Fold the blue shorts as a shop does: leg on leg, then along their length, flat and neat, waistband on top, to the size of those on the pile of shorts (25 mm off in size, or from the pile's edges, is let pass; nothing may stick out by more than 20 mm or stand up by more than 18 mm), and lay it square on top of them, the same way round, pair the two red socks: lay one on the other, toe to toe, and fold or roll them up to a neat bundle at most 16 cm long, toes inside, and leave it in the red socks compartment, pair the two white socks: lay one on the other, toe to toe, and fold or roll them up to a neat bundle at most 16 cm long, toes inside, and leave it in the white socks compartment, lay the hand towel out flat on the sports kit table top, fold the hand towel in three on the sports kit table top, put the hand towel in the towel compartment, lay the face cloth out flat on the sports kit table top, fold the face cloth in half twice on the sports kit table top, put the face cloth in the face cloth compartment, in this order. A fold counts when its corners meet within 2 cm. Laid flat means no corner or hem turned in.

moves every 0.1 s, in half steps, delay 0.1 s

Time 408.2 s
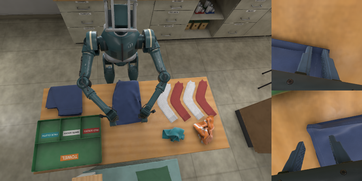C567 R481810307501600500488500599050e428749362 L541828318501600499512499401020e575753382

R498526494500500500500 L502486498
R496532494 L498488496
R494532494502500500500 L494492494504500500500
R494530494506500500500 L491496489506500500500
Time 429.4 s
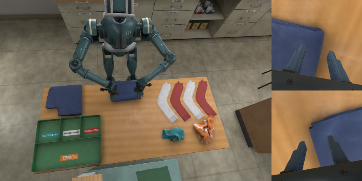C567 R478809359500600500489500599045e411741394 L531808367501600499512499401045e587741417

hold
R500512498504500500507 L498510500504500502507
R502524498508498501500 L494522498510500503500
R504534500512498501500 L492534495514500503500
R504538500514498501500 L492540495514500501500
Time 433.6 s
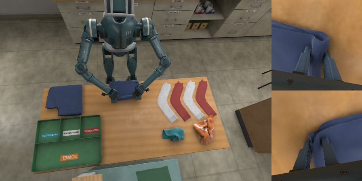C567 R478829363499599513488486598022e418753394 L529828370498599513512513402023e580752415

R498508504500500502490 L502508506500500498490
R498510504500498502492 L502510504500502500492
R498512502502498500494 L504510504502500500492
R498514502502500500495 L502510504502500498493
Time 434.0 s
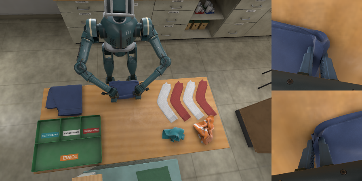C567 R478828363499599513488487598011e417752394 L528828371498599512511512401015e580751415

R498514502500500502495 L502510504502500498493
R498512502500500502495 L502510504502500498493
hold
hold
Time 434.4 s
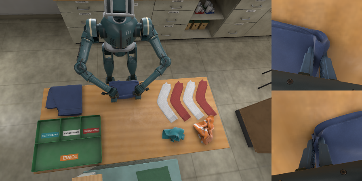C567 R478828363499599513488487598009e417752394 L528828371498599513512513402013e580751415

R496502504502500500500 L504498504
R496488504 L504484506504500500500
R496470504504500502500 L504468506506500500494
R498456506506500502500 L502456506504500498495
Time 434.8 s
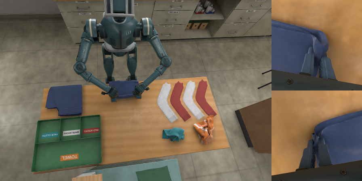C567 R478826364499599514488486598008e416752394 L529826372498599514512514402011e581751415

R500450504 L502450504504500498495
R498448506 L502450504
R500446504 L502448502
R500448504 L502444502
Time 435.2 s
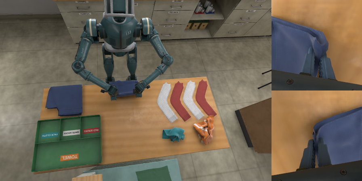C567 R478816365498599516488484598008e415747394 L529815373499599517512517402010e582746415

R496450506 L502444502498500500500
R493450508498500500500 L500446504
R495450508 L500448506498500498500
R498450506498500500500 L502448504498500498500
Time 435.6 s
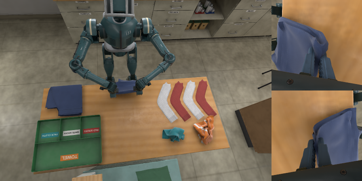C567 R477805367499599515488485598008e412742393 L529804374499599515511515402010e585741416

R500448504498500500500 L502450502498500500500
R502446502496502500500 L502450500496500500500
R502446502494500502500 L502450500494500500500
R502446498492500499500 L502448498492500499500
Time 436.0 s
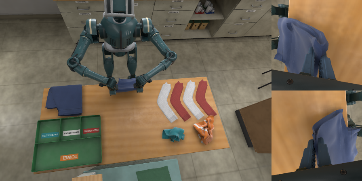C567 R477794367499599513488487598008e410737394 L529793374499599513511513401010e586736416

R502444494492500499500 L500448494492500497500
R501446492492500499500 L501448490492500497500
R499448492492500499500 L501446488490500499500
R499450492492500499500 L503446488490500499500
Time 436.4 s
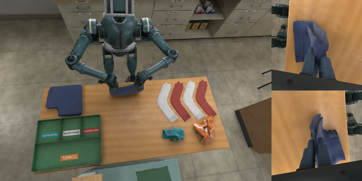C567 R478782366499600507488493599008e409731394 L529782373500600506511506401010e587730417

R501452490490500499500 L501448488492500499500
R503454488490500499500 L499450486492498499500
R501454484492500499500 L501452484492500497500
R499454482494500500500 L503454480494500498500
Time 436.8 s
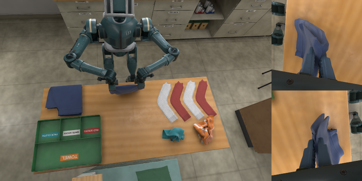C567 R478773364500600501488499599008e409725394 L529773370500600501512501401010e587725418

R500454478494500500500 L502454476494500500500
R500458476494500500500 L502456472494500500500
R502462474 L502462474494500500500e486474497
R502466474496500500500 L502468474
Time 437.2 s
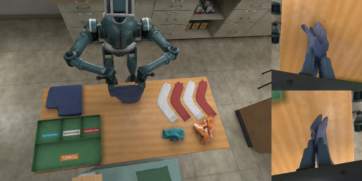C567 R478763359501600496488504599008e410721395 L529762365501600496511496401010e585721417

R502472476496500500500 L504472478496500500500
R501480482496500500500 L503478482
R501488490 L503488490
hold
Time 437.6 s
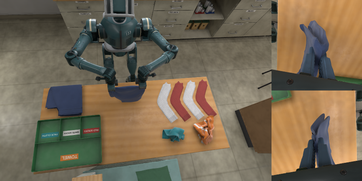C567 R478758355501600494488506599008e413718394 L530757360501600494511493401010e582717416

hold
hold
hold
hold
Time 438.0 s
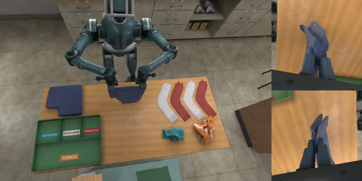C567 R478757355501600494488506599008e413718394 L530757360501600493511493401010e582717416

hold
hold
hold
hold
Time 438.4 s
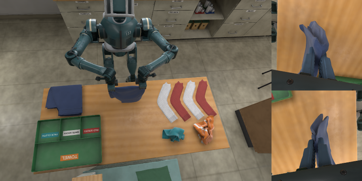C567 R478757355501600494488507599008e413718394 L530757360501600493511493401010e582717416

hold
L500498500
hold
hold
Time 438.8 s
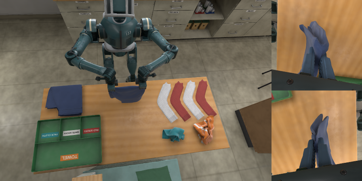C567 R478757355501600494488506599008e413718394 L530757360501600494511493401010e582717416

hold
hold
hold
hold
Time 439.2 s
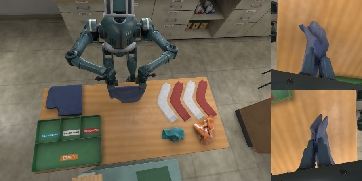C567 R478757355501600494488506599008e413718394 L530757360501600493511493401010e582717416

hold
hold
hold
hold
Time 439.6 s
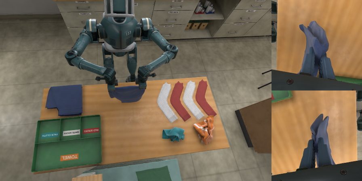C567 R478757355501600494488506599008e413718394 L530757360501600493511493401010e582717416

hold
hold
hold
hold
